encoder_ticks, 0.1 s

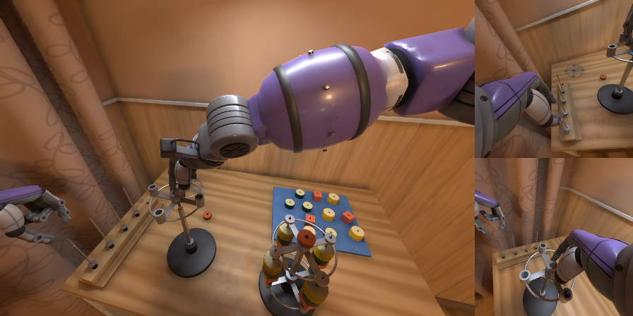R joints 127 18 -110 114 -106 38 -96, 388 135 252, -18 30 -94, 85 53 1, 9, tips 18 31 124, 17 64 125, 7 45 63, -10 43 56. L joints -16 58 50 129 78 -81 23, 328 376 210, 0 -26 -97, -100 -6 1, 17, tips 15 -25 125, 16 -69 125, 6 -44 74, -10 -40 66. Torso joints 519. Base. Camera 116 0 533, 82 0 -57, 0 -100 0
3499,2258,798,3341,841,2484,957,9,18,31,124,17,64,125,7,45,63,-10,43,56,1868,2713,2618,3510,2936,1122,2312,17,15,-25,125,16,-69,125,6,-44,74,-10,-40,66,519,0,0,2048

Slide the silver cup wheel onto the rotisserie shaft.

3491,2260,793,3340,838,2470,932,0,20,60,112,20,35,112,7,45,63,-11,42,55,1868,2713,2619,3510,2936,1122,2311,17,15,-25,124,15,-69,125,6,-44,74,-10,-40,66,519,0,0,2048
